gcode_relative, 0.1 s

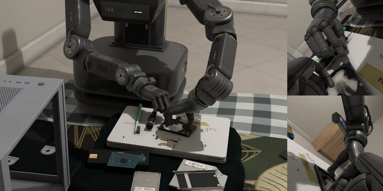R 511 262 242, 34 48 -81, 46 66 59, 0, tips 18 37 67, 15 39 104, 5 36 62, -8 34 56, -19 32 50. L 560 303 235, -1 -7 -100, 15 99 -7, 17, tips 14 -19 90, 14 -60 91, 6 -36 62, -8 -34 55, -18 -33 50. Camera 1714 485 891, -88 -22 -43, -25 97 2

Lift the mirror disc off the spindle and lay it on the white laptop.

T1 G91 G1 X-0.1 Y0.0 Z-0.6
T2 G91 G1 X0.3 Y0.6 Z0.0 A-0.2 B0.1 C0.3 S16.7
